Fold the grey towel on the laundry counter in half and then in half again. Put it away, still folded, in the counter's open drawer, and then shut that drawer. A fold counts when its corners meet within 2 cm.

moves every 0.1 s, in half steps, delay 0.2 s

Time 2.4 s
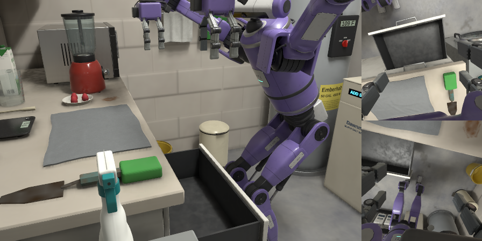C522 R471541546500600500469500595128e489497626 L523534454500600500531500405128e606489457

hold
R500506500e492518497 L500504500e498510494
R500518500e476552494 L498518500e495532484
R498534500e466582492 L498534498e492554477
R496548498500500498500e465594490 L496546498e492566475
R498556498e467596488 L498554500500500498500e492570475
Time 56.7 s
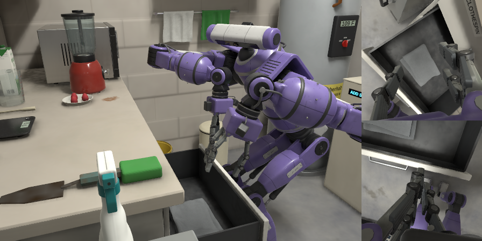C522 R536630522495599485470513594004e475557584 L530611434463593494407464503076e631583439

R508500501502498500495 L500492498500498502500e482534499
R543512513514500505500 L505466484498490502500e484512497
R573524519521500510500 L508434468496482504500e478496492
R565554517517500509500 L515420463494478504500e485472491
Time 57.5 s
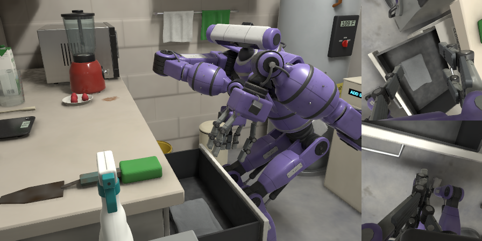C522 R549647525490599497469499595000e483565565 L533590425461590482410459486076e626583437

R472566492498500502500 L510424465496480506500e484462495
R461536487498500504500 L505452480496488502500e490474497
R455512485498500506500 L502484494e500488500
R443502482495500512500
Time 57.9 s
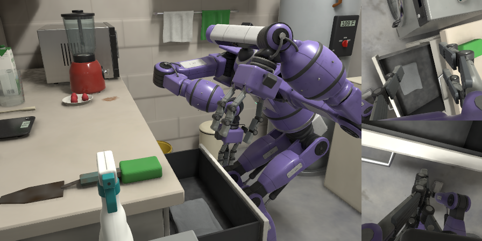C522 R544662523489599497469500595000e482574567 L535575419461588474414455476076e623575436

R431500477492500522500 L498500500500500500500
R410500472490502529500
R400498467490500533500
R392496464487500537500
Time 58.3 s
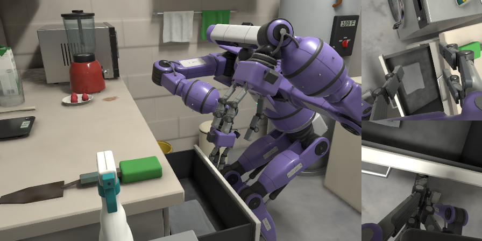C522 R530663519476597492469500595000e481572569 L535575418462588473414455476076e623574436

R390496464487502539500e504480494
R390496464490502535500e504482494
R390496464490500531500
R390498464490500529500
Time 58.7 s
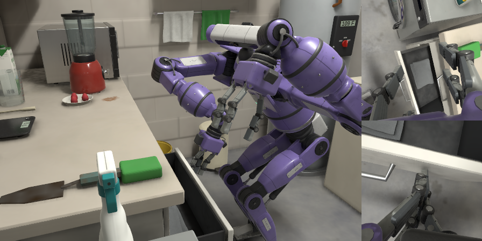C522 R508663512452587485469500595000e481568568 L535575418462588473414455476076e623574436

R388498464490500531500
R392496464490502531500
R400496469490502527500
R425496477493500518500
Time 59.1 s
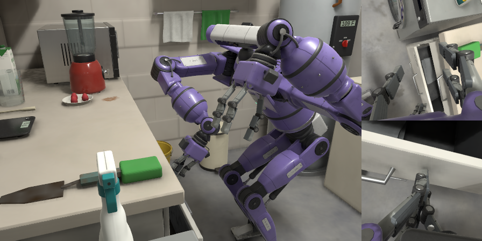C522 R486664505435573480469499595000e481569569 L535575418462588473414455476076e623574436

R449498484
R465498490
R467498490
R467498490
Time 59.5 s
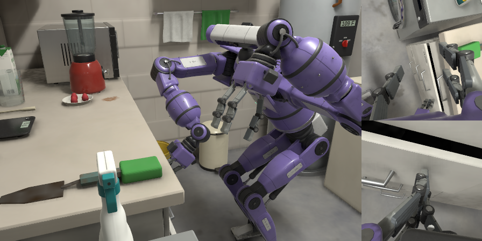C522 R474664501430568477469500595000e480570570 L535575419462588473414455476076e623574436

R469498490
R478498492
R490498497
hold
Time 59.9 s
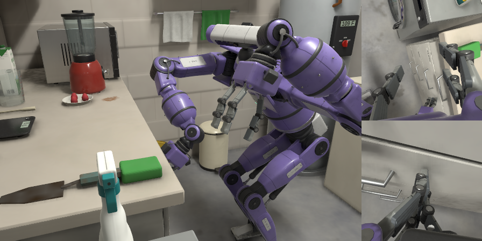C522 R469664499430568477469500595000e480570571 L535575419462588473414455476076e623574436

hold
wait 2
R527486510e505486492
R563472520
R585468524
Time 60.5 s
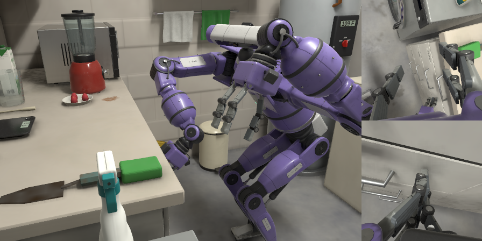C522 R471662500430567477469500595000e480568571 L535575418462589473414456476076e623574436

R583468524
R582472526
R576474525
R549482515
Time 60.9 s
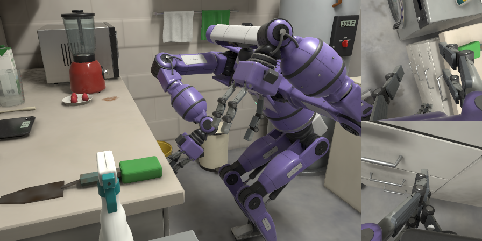C522 R488656506430567477469500595000e482565567 L535575418462588473414455476076e623574436

hold
hold
hold
hold
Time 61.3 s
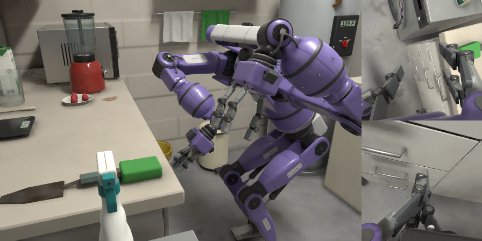C522 R494653508430567477469500595000e483564565 L535575418462588473414455476076e623574436

R502500500
R502500500
R502500500
R502500500
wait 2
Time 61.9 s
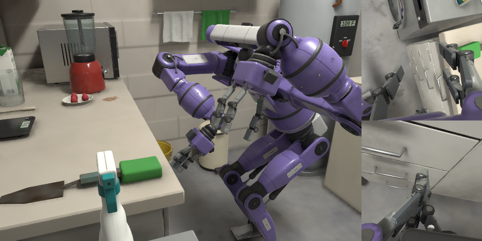C522 R495653508430567477469500595000e483564565 L535575418462588473414455476076e623574436

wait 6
R500500500500500500540
R500500500500500500540
R500500500500500500540
R500500500500500500540
R500500500500500500540
R500500500500500500540
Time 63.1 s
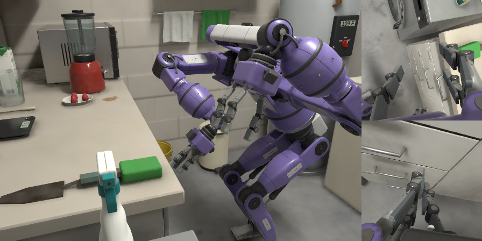C522 R495653508430567477469500595012e483564565 L535575418462588473414455476076e623574436

R500500500500500500522
hold
hold
hold
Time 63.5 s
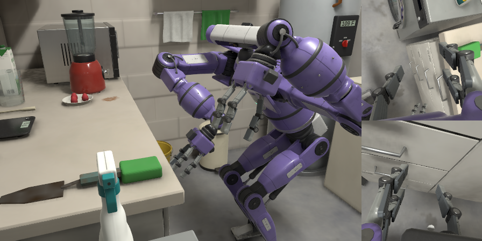C522 R495653508430567477469500595064e483564565 L535575418462588473414455476076e623574436

hold
hold
R498500500
hold
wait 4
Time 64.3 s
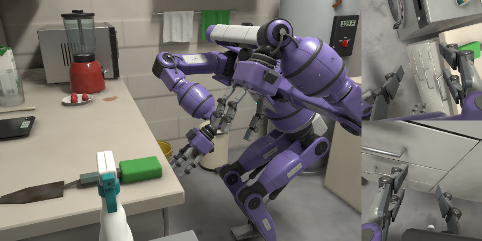C522 R494653508430567477469500595064e483564565 L535575418462588473414455476076e623574436

hold
hold
hold
hold
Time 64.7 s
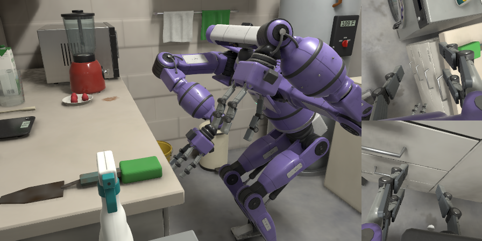C522 R494653508430567477469500595064e483564565 L535575418462588473414455476076e623574436

hold
hold
hold
hold
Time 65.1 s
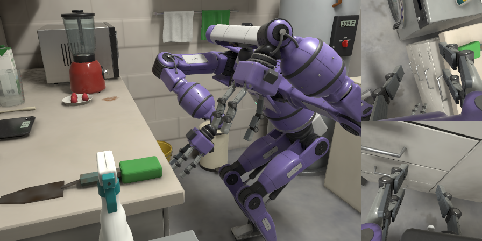C522 R494653508430567477469500595064e483564565 L535575418462588473414455476076e623574436

done
